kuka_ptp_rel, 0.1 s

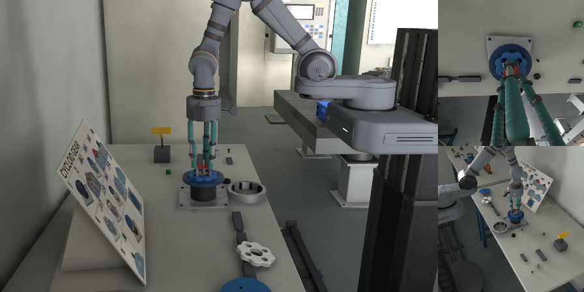R joints 3 7 35 125 -6 23 -60, 520 -56 120, 0 0 -100, 70 -71 0, 41. Torso joints 831. Base. Camera 559 1097 532, -7 -95 -30, -100 7 2

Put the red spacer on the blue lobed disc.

PTP_REL {A1 0.03, A2 0.02, A3 0.15, A4 0.03, A5 0.06, A6 -0.20, A7 -0.01}
GRIP(38.0)
